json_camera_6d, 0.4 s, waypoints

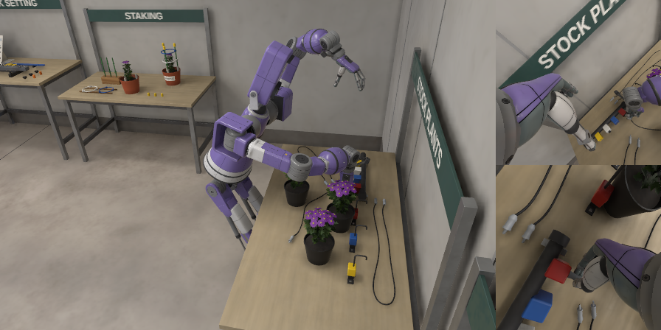R 495 110 1953, 22 28 93, -25 94 -23, 7, tips 11 35 124, 18 57 125, 8 58 123, -10 43 56. L 460 -361 1809, 5 84 54, -87 -23 43, 96, tips 15 12 123, 21 -106 124, 4 -106 125, -13 -107 122. Base. Camera 1231, -5 -84 -54
{"right": {"position": [0.495, 0.110, 1.953], "rotation": [0.943, 0.188, -0.275, -0.254, 0.940, -0.227], "gripper": 0.007, "thumb": [0.011, 0.035, 0.124], "index": [0.018, 0.057, 0.125], "middle": [0.008, 0.058, 0.123], "ring": [-0.010, 0.043, 0.056]}, "left": {"position": [0.460, -0.361, 1.809], "rotation": [-0.487, 0.497, -0.718, -0.872, -0.226, 0.434], "gripper": 0.096, "thumb": [0.015, 0.012, 0.123], "index": [0.021, -0.106, 0.124], "middle": [0.004, -0.106, 0.125], "ring": [-0.013, -0.107, 0.122]}, "base": [0.000, 0.000, 0.000]}

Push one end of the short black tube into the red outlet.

{"right": {"position": [0.504, 0.108, 1.951], "rotation": [0.942, 0.181, -0.281, -0.248, 0.942, -0.224], "gripper": 0.000, "thumb": [0.022, 0.073, 0.104], "index": [0.019, 0.038, 0.116], "middle": [0.005, 0.042, 0.116], "ring": [-0.010, 0.043, 0.056]}, "left": {"position": [0.460, -0.361, 1.809], "rotation": [-0.487, 0.497, -0.719, -0.872, -0.227, 0.434], "gripper": 0.096, "thumb": [0.015, 0.012, 0.123], "index": [0.021, -0.106, 0.124], "middle": [0.004, -0.106, 0.125], "ring": [-0.013, -0.107, 0.122]}, "base": [0.000, 0.000, 0.000]}
